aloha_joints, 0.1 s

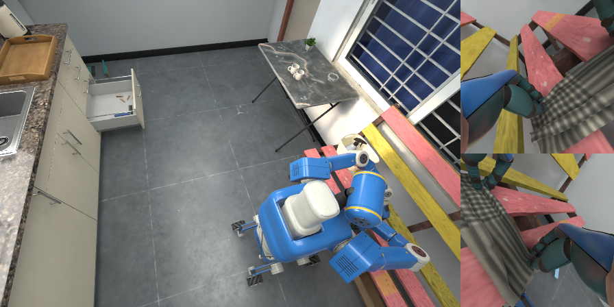R joints 74 33 -97 117 61 -107 169, 409 -94 327, 0 0 -100, 43 -90 0, 1, tips 15 35 125, 22 52 126, 4 50 126. L joints 87 23 -110 63 -34 30 121, 608 -66 327, 0 0 -100, -15 99 0, 1, tips 15 -36 125, 22 -52 126, 4 -52 126. Torso joints 299. Base. Camera -544 -148 1683, 20 50 -84, 96 -28 6
[1.524, 0.409, -1.916, 1.096, -0.591, 0.516, 2.108, 0.01, 0.015, -0.036, 0.125, 0.022, -0.052, 0.126, 0.004, -0.052, 0.126, 1.300, 0.575, -1.689, 2.046, 1.056, -1.867, 2.941, 0.01, 0.015, 0.035, 0.125, 0.022, 0.052, 0.126, 0.004, 0.050, 0.126, 0.299, 0.000, 0.000, 0.000]

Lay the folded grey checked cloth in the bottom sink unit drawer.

[1.560, 0.461, -1.926, 1.167, -0.585, 0.501, 2.135, 0.00, 0.016, -0.048, 0.121, 0.020, -0.043, 0.123, 0.004, -0.047, 0.123, 1.326, 0.572, -1.663, 2.078, 1.078, -1.893, 2.931, 0.00, 0.016, 0.045, 0.122, 0.021, 0.046, 0.124, 0.005, 0.044, 0.124, 0.298, 0.000, 0.000, 0.000]
